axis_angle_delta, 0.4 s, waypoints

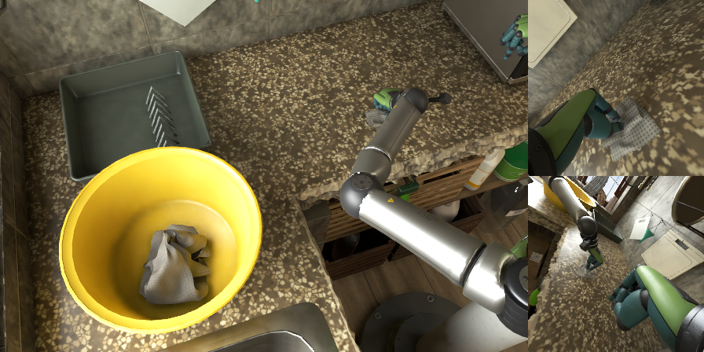R 461 -340 226, 19 18 -97, 68 69 26, 0, tips 22 44 81, 17 47 124, 6 43 74, -10 41 67, -22 39 60. L 601 -108 18, 4 -2 -100, -88 48 -4, 0, tips 15 -39 126, 16 -53 126, 7 -45 63, -10 -43 56, -22 -42 51. Camera 148 696 1073, 42 -31 -86, -61 -79 -1

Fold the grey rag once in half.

right thumb: 0.0 0.0 0.0; index: 0.0 0.1 0.0; middle: 0.0 0.0 0.0; ring: 0.0 0.0 0.0; little: 0.0 0.0 0.1
left position: -1.4 0.5 2.0; thumb: 0.1 -1.2 -0.4; index: 0.2 1.2 -0.4; middle: 0.0 0.0 0.0; ring: 0.0 0.0 0.0; little: 0.0 0.0 0.0
